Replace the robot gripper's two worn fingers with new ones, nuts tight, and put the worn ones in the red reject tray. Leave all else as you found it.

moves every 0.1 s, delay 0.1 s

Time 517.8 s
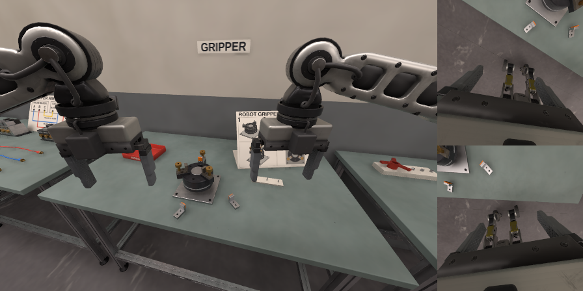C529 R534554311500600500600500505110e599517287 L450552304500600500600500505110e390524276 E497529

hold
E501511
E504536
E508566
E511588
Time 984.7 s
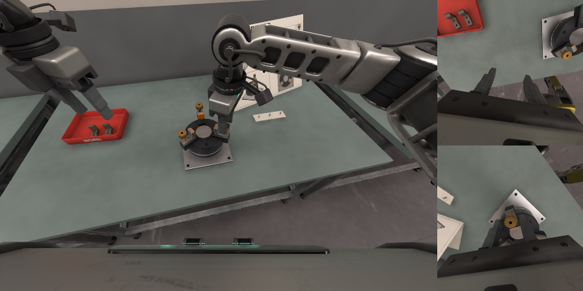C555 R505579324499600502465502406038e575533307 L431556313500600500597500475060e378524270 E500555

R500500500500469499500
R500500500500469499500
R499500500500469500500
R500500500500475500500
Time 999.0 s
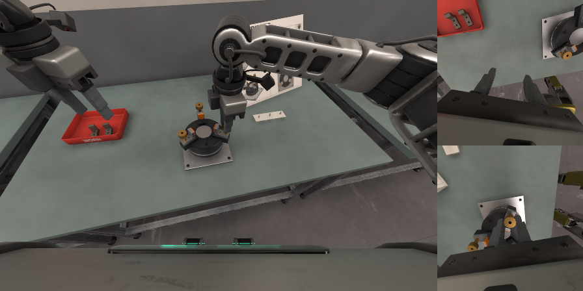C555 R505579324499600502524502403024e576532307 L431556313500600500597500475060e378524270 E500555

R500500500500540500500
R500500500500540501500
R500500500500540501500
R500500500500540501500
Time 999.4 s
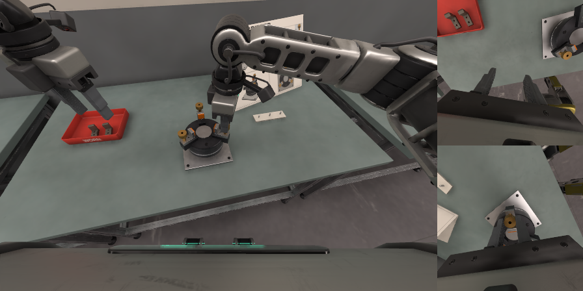C555 R505579324500600502461502408024e575533307 L431556313500600500597500475060e378524270 E500555

R500500500500540500500
R500500500500540500500
R500500500500540501500
R500500500500541501500
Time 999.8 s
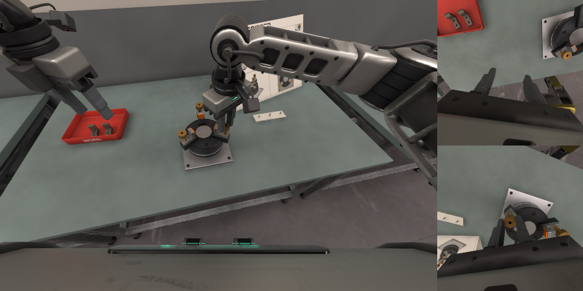C555 R505579324501600502421502439024e575533307 L431556313500600500597500475060e378524270 E500555

R500500500500541501500
R500500500500540501500
R500500500500540501500
R500500500499540501500
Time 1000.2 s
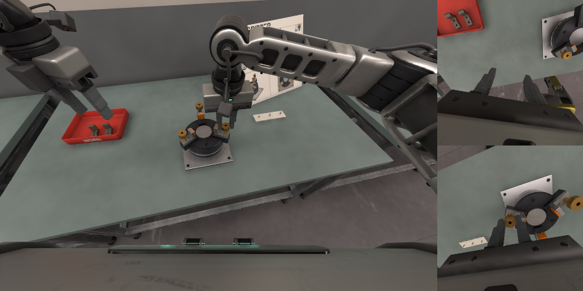C555 R505579324501600502400501502024e574535307 L431556313500600500597500475060e378524270 E500555

R500500500499540501500
R500500500500540501500
R500500500500540500500
R500500500500540500500
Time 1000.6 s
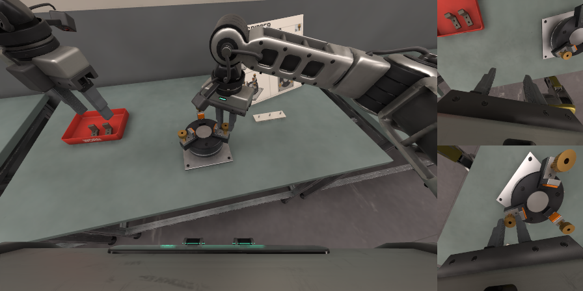C555 R505579324501600501414500552024e574536307 L431556313500600500597500475060e378524270 E500555

R500500500500541501500
R500500500500541501500
R500500500500533501500
R500500500500517500500
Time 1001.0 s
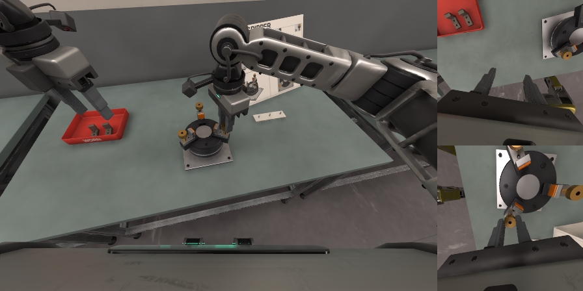C555 R505579324501600500465500594024e574537307 L431556313500600500597500475060e378524270 E500555

hold
hold
R500500500500500500514
hold
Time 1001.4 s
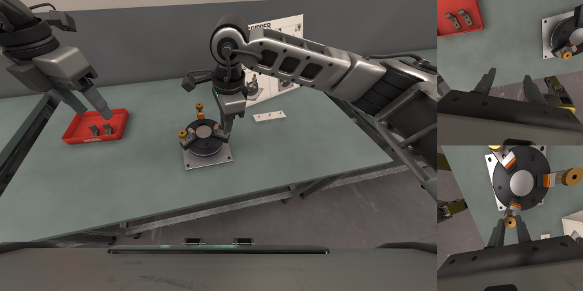C555 R505579324501600500473500596024e574538307 L431556313500600500597500475060e378524270 E500555

hold
hold
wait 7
R500500500500494500500
R500500500500482500500
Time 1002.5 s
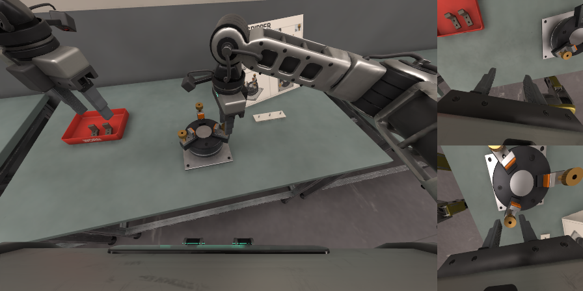C555 R505579324501600500473500596038e574538307 L431556313500600500597500475060e378524270 E500555

R500500500500473500500
R500500500500469499500
R500500500500469499500
R500500500500469500500
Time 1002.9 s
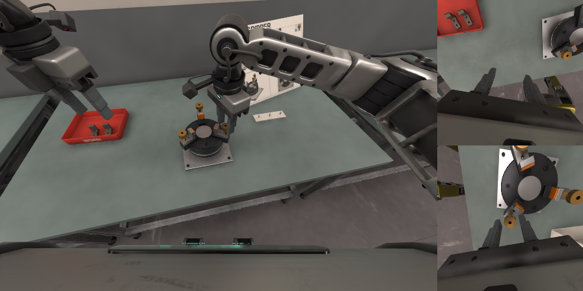C555 R505579324501600500442500581038e574537307 L431556313500600500597500475060e378524270 E500555

R501500500500469500500
R501500500500469500500
R500500500500469500500
R500500500500469500500
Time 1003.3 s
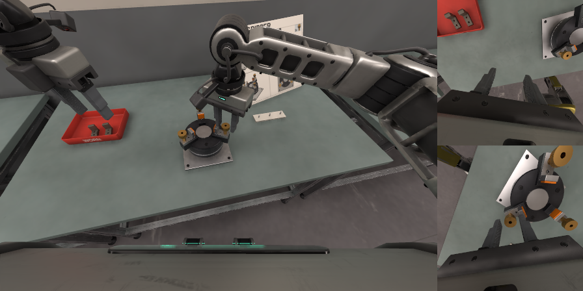C555 R505579324501600501409501542038e574535307 L431556313500600500597500475060e378524270 E500555

R500500500500469499500
R500500500501469499500
R499500500500469500500
R500500500500469500500
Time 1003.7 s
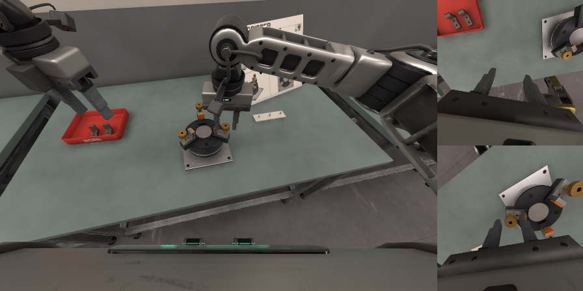C555 R505579324501600502400501502038e574535307 L431557313500600500597500475060e378524270 E500555

R500500500500469500500
R500500500500469500500
R500500500500469500500
R500500501500469500500
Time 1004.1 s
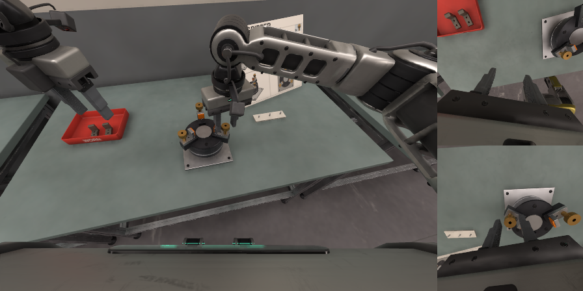C555 R505579324501600502410501457038e575534307 L431556313500600500597500475060e378524270 E500555

R500500501500469499500
R500500500500469499500
R500500499500468500500
R500500500500468500500
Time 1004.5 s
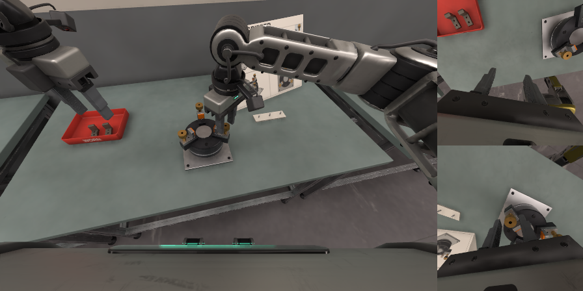C555 R505579324501600502439502421038e575533307 L431557313500600500597500475060e378524270 E500555

R500500500500469500500
R500500500500469500500
R500500500500469500500
R500500500500469500500
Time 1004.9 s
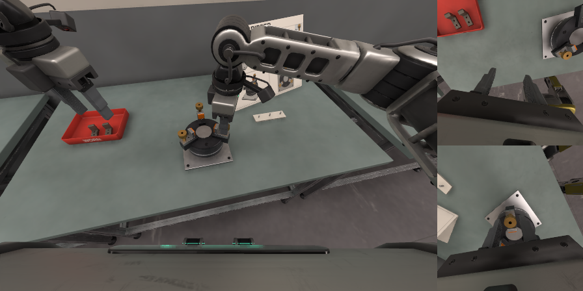C555 R505579324500600502481502402038e576533307 L431557313500600500597500475060e378524270 E500555

R499500500500469500500
R499500500500475500500
R500500500500487500500
hold
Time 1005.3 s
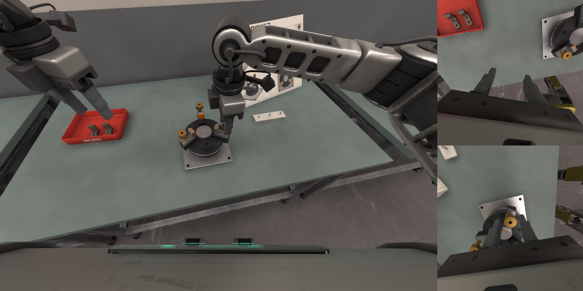C555 R505579324499600502524502403038e576532307 L431556313500600500597500475060e378524270 E500555

hold
hold
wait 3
R500500500500500500494
hold
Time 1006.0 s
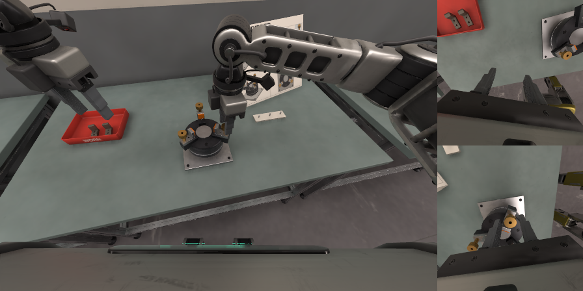C555 R505579324499600502527502404038e576532307 L431556313500600500597500475060e378524270 E500555

R500500500500500500494
hold
R500500500500500500494
hold
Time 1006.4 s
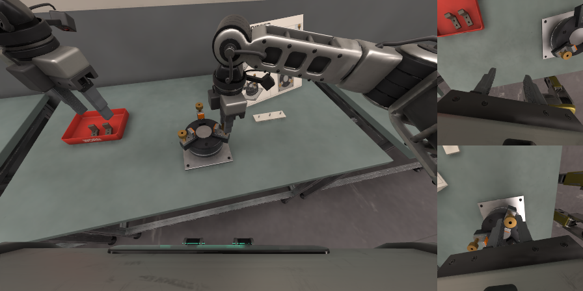C555 R505579324499600502527502404024e576532307 L431556313500600500597500475060e378524270 E500555

R500500500501500500494
hold
hold
R500500500500500500500
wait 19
R500500500500507500500
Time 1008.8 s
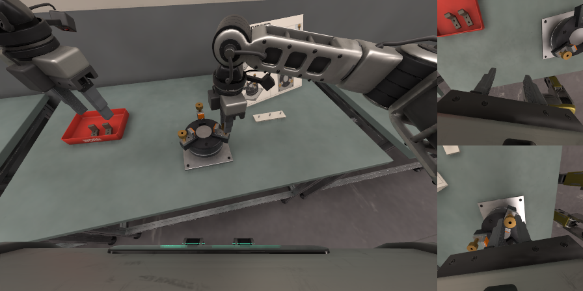C555 R505579324499600502527502404024e576532307 L431556313500600500597500475060e378524270 E500555

R500500500500523500500
R500500500500536500500
R500500500500540500500
R500500500500540501500
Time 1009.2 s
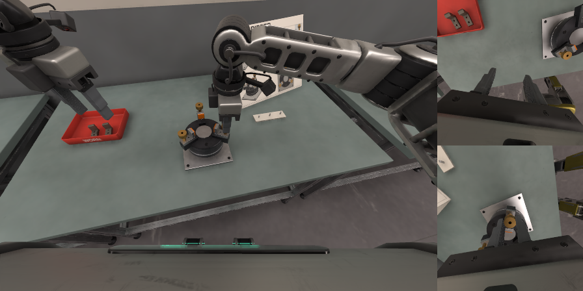C555 R505579324499600502497502400024e576532307 L431556313500600500597500475060e378524270 E500555

R500500500500540501500
R500500500500540501500
R500500500499540501500
R500500500499540501500
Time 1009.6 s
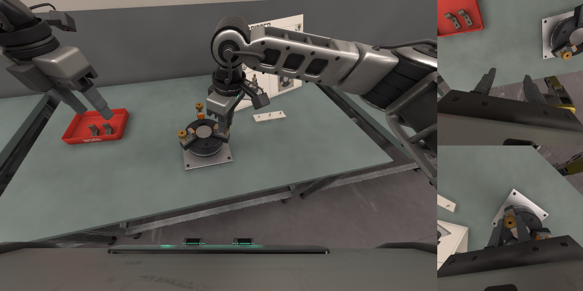C555 R505579324500600503436502423024e575534307 L431557313500600500597500475060e378524270 E500555

R500500500500540500500
R500500500500541500500
R500500500500541500500
R500500500500540501500
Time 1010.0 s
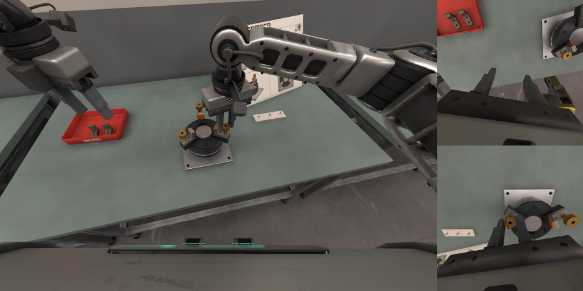C555 R505579324501600502406501466024e575534307 L431556313500600500597500475060e378524270 E500555

R500500500500540501500
R500500500500540501500
R500500500500540501500
R500500500500540501500
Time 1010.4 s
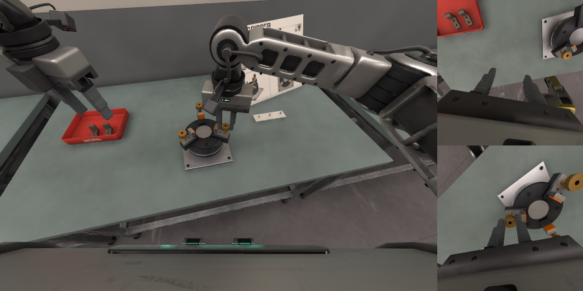C555 R505580324501600502403501525024e574535307 L431557313500600500597500475060e378524270 E500555

R500500500500540501500
R500500500500540501500
R500500500500540501500
R500500500500541500500
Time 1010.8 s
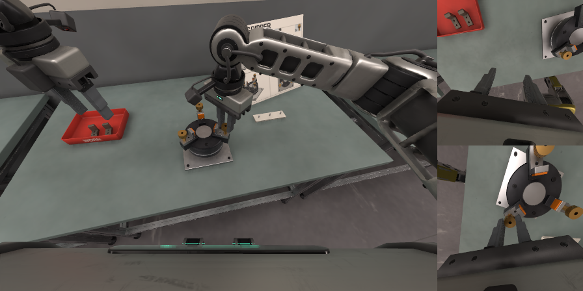C555 R505580324501600501434500575024e574537307 L431557313500600500597500475060e378524270 E500555

R500500500500533500500
R500500500500517500500
hold
hold
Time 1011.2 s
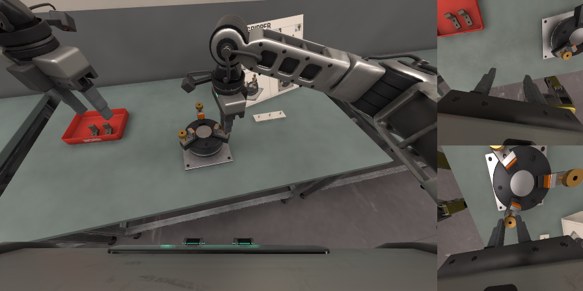C555 R505580324501600500473500596024e574538307 L431556313500600500597500475060e378524270 E500555

R500500500500500500515
R500500500500500500514
hold
hold
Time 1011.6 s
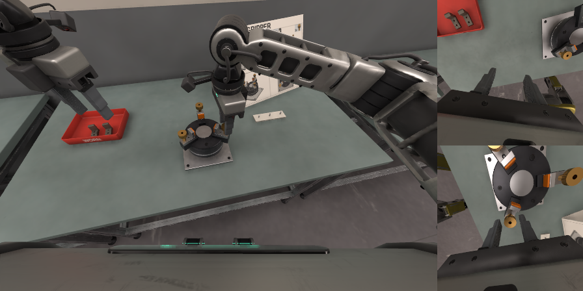C555 R505580324501600500473500596038e574538307 L431556313500600500597500475060e378524270 E500555

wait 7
R500500500500500500494
hold
R500500500500500500494
hold
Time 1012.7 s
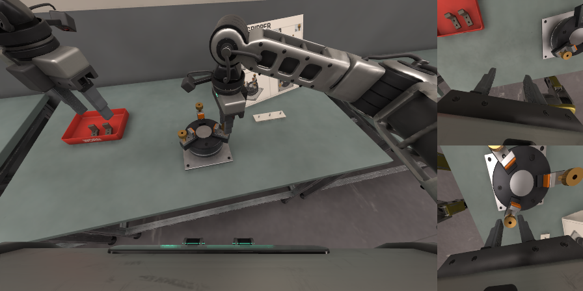C555 R505580324501600500473500596025e574538307 L431556313500600500597500475060e378524270 E500555

R500500500500500500494
hold
hold
hold
R500500500500500500494
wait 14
R500500500500500500515
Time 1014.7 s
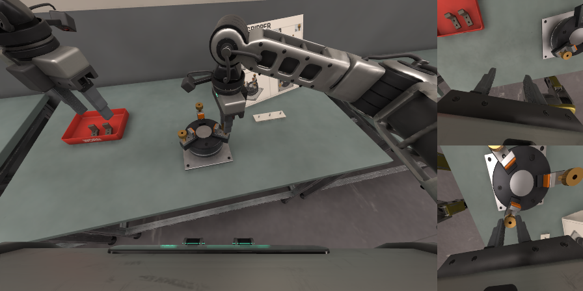C555 R505580324501600500473500596024e574538307 L431556313500600500597500475060e378524270 E500555

R500500500500500500514
hold
hold
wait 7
R500500500500494500500
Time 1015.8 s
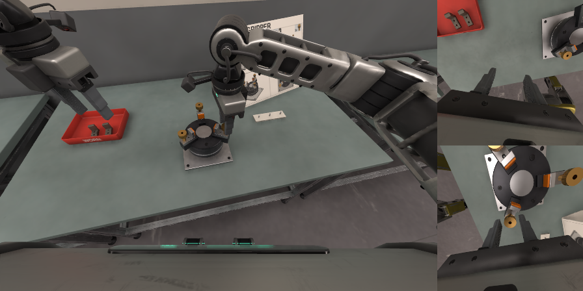C555 R505580324501600500473500596038e574538307 L431556313500600500597500475060e378524270 E500555

R500500500500482500500
R500500500500473500500
R500500500500469500500
R500500500500469500500
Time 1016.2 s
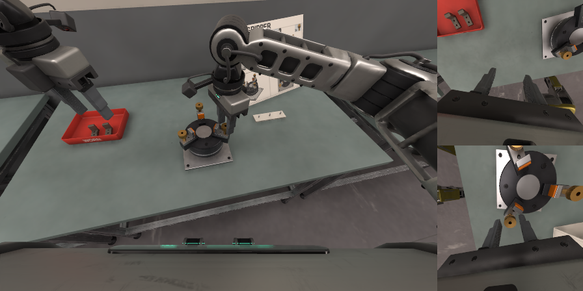C555 R505580324501600501447500585038e574537307 L431556313500600500597500475060e378524270 E500555

R500500500500469500500
R500500500500469500500
R500500500500469500500
R500500500500469499500
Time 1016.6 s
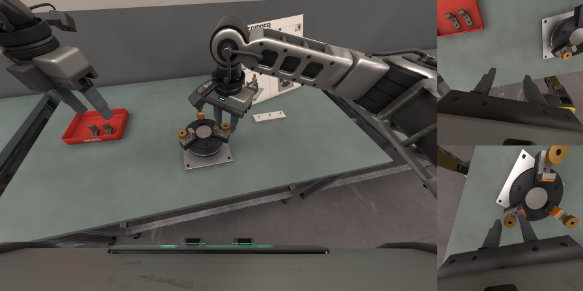C555 R505580324500600501414500552038e574536307 L431556313500600500597500475060e378524270 E500555

R500500500500469499500
R500500500500469500500
R500500500499469500500
R501500500500469500500
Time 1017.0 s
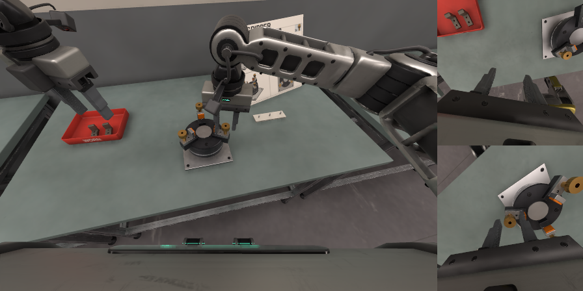C555 R505580324501600501400501508038e574535307 L431557313500600500597500475060e378524270 E500555

R500500500500469500500
R500500500500469500500
R500500501500468500500
R500500501500468500500
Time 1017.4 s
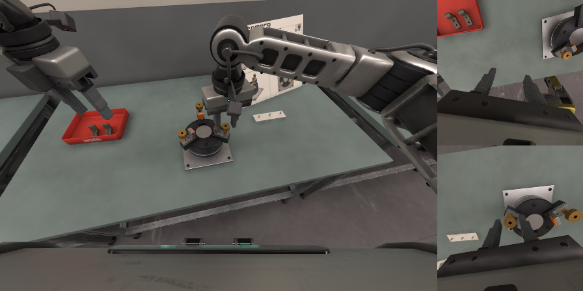C555 R505580324500600501407501462038e575534307 L431556313500600500597500475060e378524270 E500555

R500500500500469500500
R500500500500469500500
R500500500500469500500
R500500500499469500500
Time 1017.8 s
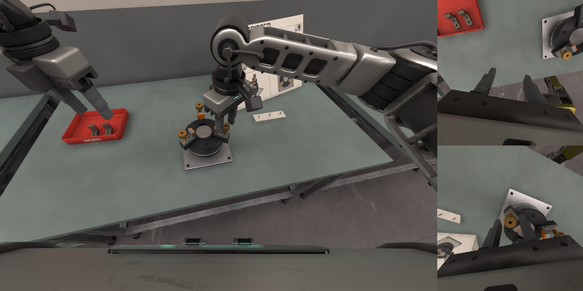C555 R505580324500600501435501424038e575534307 L431556313500600500597500475060e378524270 E500555

R500500500499469499500
R500500500500469500500
R500500499500469500500
R501500500500469500500
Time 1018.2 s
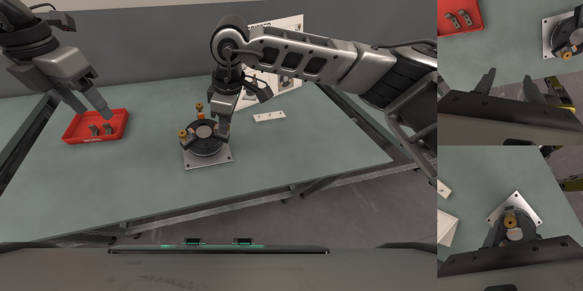C555 R505580324500600500475500403038e575533307 L431557313500600500597500475060e378524270 E500555

R500500500500469500500
R500500500500469500500
R500499500500475500500
R500500500500487500500
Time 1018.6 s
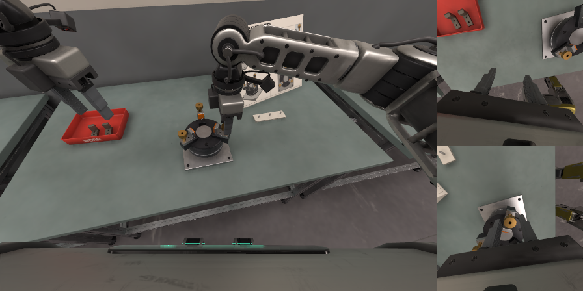C555 R505579324500600500524500403038e575532307 L431556313500600500597500475060e378524270 E500555

R500500500
hold
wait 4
R500500500500500500494
hold
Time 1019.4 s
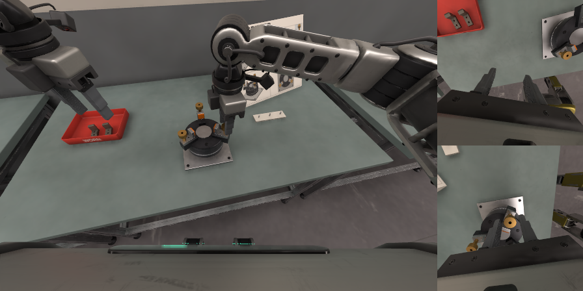C555 R505579324500600500527500404038e575532307 L431556313500600500597500475060e378524270 E500555

hold
R500500500500500500494
hold
R500500500500500500494
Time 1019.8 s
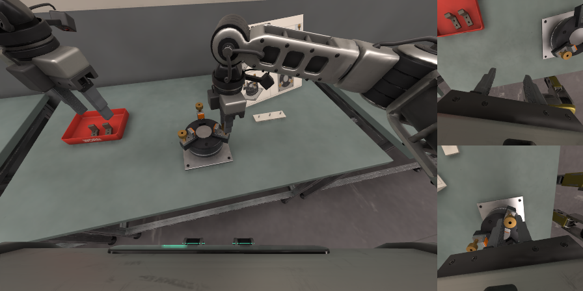C555 R505579324500600500527500404026e575532307 L431556313500600500597500475060e378524270 E500555

hold
hold
hold
R500500500500500500494
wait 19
R500500500500503500500
R500500500500509500500
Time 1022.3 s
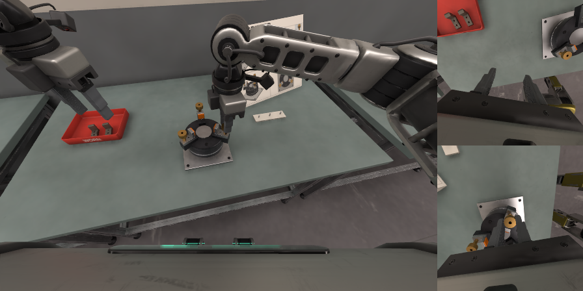C555 R505579324500600500527500404024e575532307 L431556313500600500597500475060e378524270 E500555

R500500500500514500500
R500500500500515500500
R500500500500515500500
R500500500500516500500
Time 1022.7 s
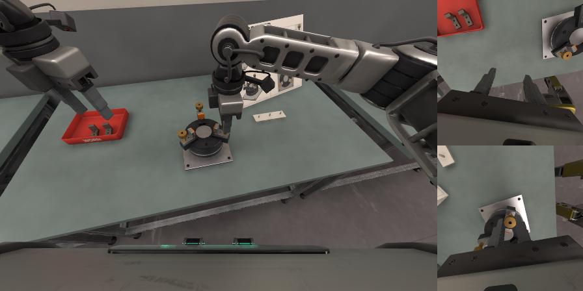C555 R505579324500600500510500400024e575532307 L431556313500600500597500475060e378524270 E500555

R500500500500516500500
R500500500500516500500
R500500500500515500500
R500500500500515500500
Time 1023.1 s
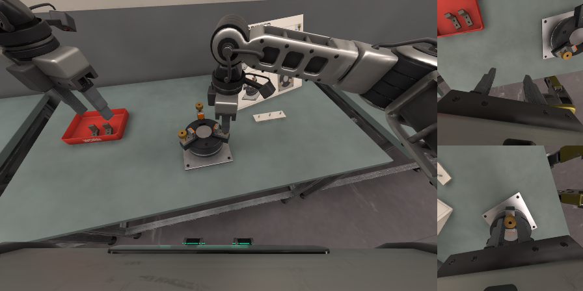C555 R505579324500600500486500401024e575533307 L431556313500600500597500475060e378524270 E500555

R500500500500516500500
R500500500500516500500
R500500500500515500500
R500500500500515500500
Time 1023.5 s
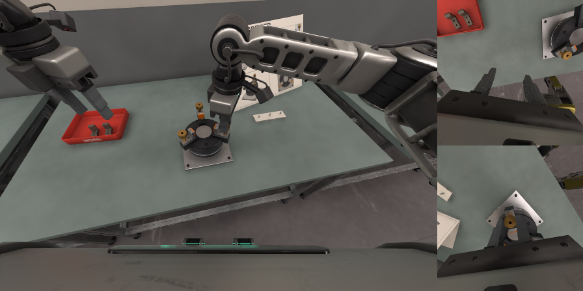C555 R505580324500600500464500407024e575533307 L431556313500600500597500475060e378524270 E500555

R500500500501515500500
R500500500501515500500
R500500500500516500500
R500500500500516500500
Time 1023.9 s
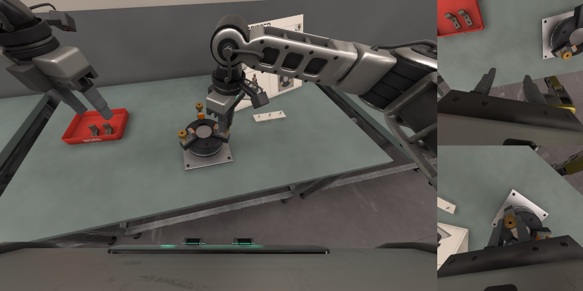C555 R505580324500600501444501417024e575533307 L431556313500600500597500475060e378524270 E500555

R500500500500512500500
R500500500500506500500
hold
hold
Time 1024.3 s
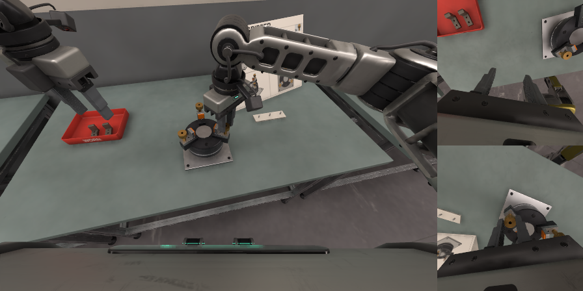C555 R505580324500600501430501428024e575534307 L431556313500600500597500475060e378524270 E500555

R500500500500502500500
R500500500500514500500
R500500500500528500500
R500500500500536500500
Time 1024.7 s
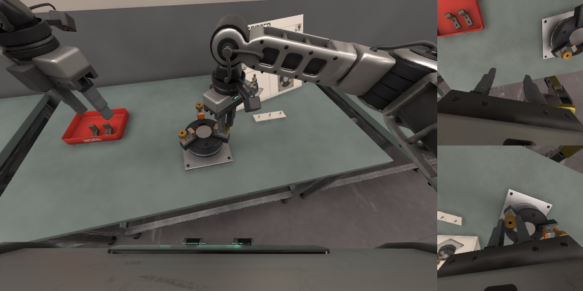C555 R505580324500600501424501435024e575534307 L431556313500600500597500475060e378524270 E500555

R500500500500537500500
R500500500501537500500
R500500500501538500500
R500500500500538500500
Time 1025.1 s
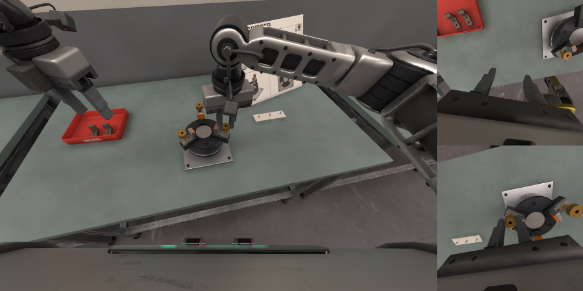C555 R505580324501600501401501483024e574535307 L431556313500600500597500475060e378524270 E500555

R500500500500537500500
R500500500500537500500
R500500500500538500500
R500500500501538500500
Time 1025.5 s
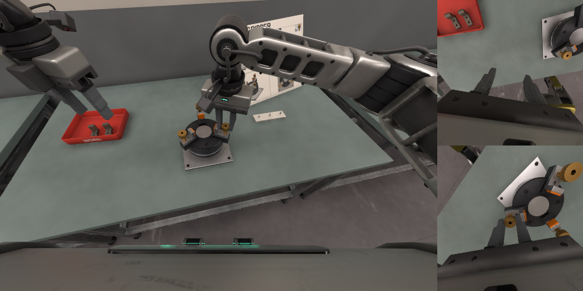C555 R505580324501600500407501538024e574536307 L431557313500600500597500475060e378524270 E500555

R500500500501537500500
R500500500500537501500
R500500500500538501500
R500500500500536500500
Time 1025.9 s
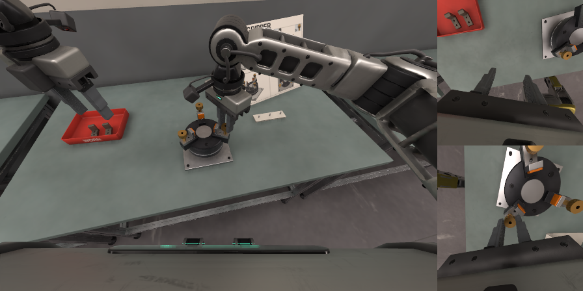C555 R505580324501600500441500581024e574537307 L431557313500600500597500475060e378524270 E500555

R500500500500523500500
R500500500501509500500
hold
R500500500500500500500
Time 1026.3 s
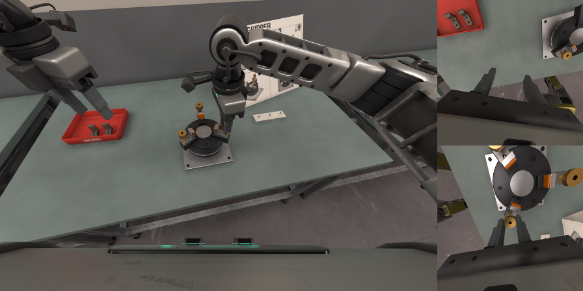C555 R505580324501600500473500596024e574538307 L431557313500600500597500475060e378524270 E500555

hold
R500500500500500500515
R500500500500500500514
hold
hold
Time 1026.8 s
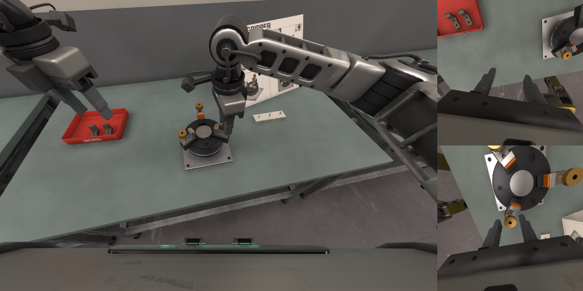C555 R505580324501600500473500596038e574538307 L431556313500600500597500475060e378524270 E500555

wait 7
R500500500500494500500
R500500500500482500500
R500500500500473500500
R500500500500469500500
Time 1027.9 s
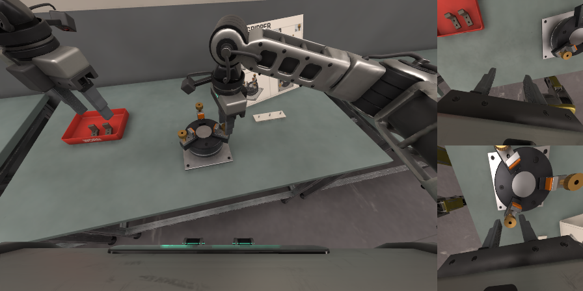C555 R505580324501600500462500592038e574537307 L431556313500600500597500475060e378524270 E500555

R500500500500469500500
R501500500500469500500
R500500500500469500500
R500500500500469500500
